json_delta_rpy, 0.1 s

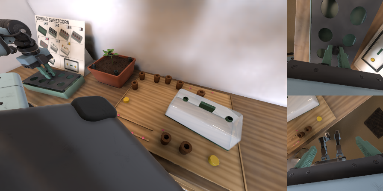R 339 -137 271, 0 0 -100, 0 -100 0, 110. L 155 725 76, 0 0 -100, 86 51 0, 17. Base. Head 46 48. Camera 194 57 409, 47 48 -74, 72 -70 0

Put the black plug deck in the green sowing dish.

{"left": {"position": {"x": -0.1, "y": 0.0, "z": -2.4}, "grip": 0.00}}
